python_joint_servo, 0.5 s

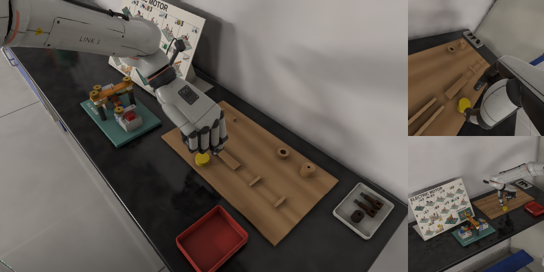R joints 0 26 97 -66 82 93, 624 -140 81, 0 -4 -100, -12 -99 4, 31, tips 22 30 176, 22 103 178, 9 62 105, -14 57 94, -30 55 85. Torso joints 530. Base. Camera 216 -368 606, 60 33 -73, 47 -88 -1
arm.servo_j([-0.009, 0.447, 1.687, -1.150, 1.435, 1.629])
arm.gripper.move(0.031)
arm.move_thumb(0.022, 0.030, 0.176)
arm.move_index(0.022, 0.103, 0.178)
arm.move_middle(0.009, 0.062, 0.105)
arm.move_ring(-0.014, 0.057, 0.094)
arm.move_little(-0.030, 0.055, 0.085)
torso.move(0.530)
base.move(0.000, 0.000, 0.000)

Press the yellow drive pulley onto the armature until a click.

arm.servo_j([-0.011, 0.497, 1.713, -1.147, 1.367, 1.712])
arm.gripper.move(0.028)
arm.move_thumb(0.022, 0.034, 0.176)
arm.move_index(0.022, 0.101, 0.178)
arm.move_middle(0.009, 0.062, 0.104)
arm.move_ring(-0.014, 0.057, 0.093)
arm.move_little(-0.029, 0.055, 0.085)
